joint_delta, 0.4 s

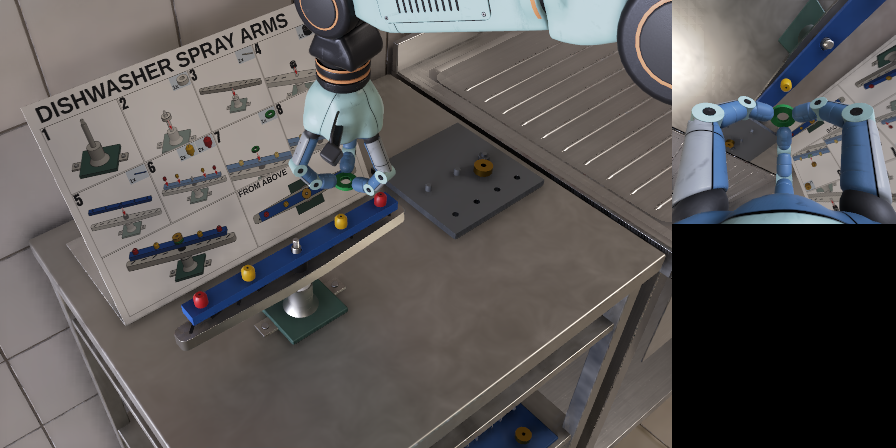R joints -25 30 73 -4 70 0, 517 242 169, 0 0 -100, 89 45 0, 23, tips 0 -21 132, 17 9 132, -16 9 132. Torso joints 280. Camera -117 537 775, 66 -29 -70, -42 -91 -2

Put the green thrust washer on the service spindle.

R428531471494505688485t500508495i490494493m511493493
